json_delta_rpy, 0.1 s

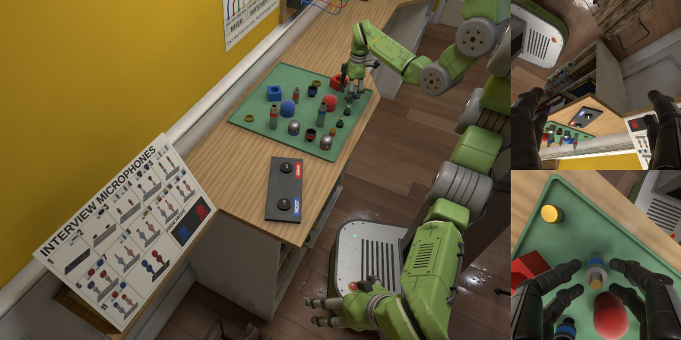R 297 -392 53, 0 0 -100, -34 94 0, 34, tips 19 -25 146, 18 25 147, -18 25 146, -18 -24 147. L 304 503 181, 26 -43 -87, 85 52 0, 126, tips 18 74 147, 18 -74 147, -18 -74 147, -18 74 147. Base. Camera 435 830 946, 12 -64 -76, -98 -20 0

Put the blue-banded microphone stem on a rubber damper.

{"right": {"position": {"x": 1.6, "y": 0.4, "z": -0.3}}}
